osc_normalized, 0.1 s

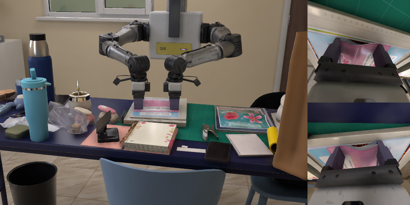R 661 -76 800, 1 1 -100, -99 -17 -1, 80. L 637 75 800, 1 0 -100, 99 17 1, 82. Camera 1995 238 1244, -94 -17 -31, -19 98 1

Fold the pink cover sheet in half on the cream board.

[-0.012, -0.001, 0.000, 0.004, -0.002, 0.001, -0.57, -0.010, -0.001, 0.000, 0.000, 0.000, 0.000, -0.56]
